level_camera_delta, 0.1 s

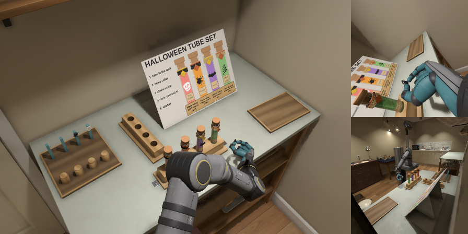R 217 856 656, -56 7 82, 78 36 51, 3, tips 14 27 90, 16 48 93, 5 37 57. Base. Camera 960, 0 74 67, 100 0 0

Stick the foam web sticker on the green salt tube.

R500500500500500500497t501502499i500497498m500500500 B500527500
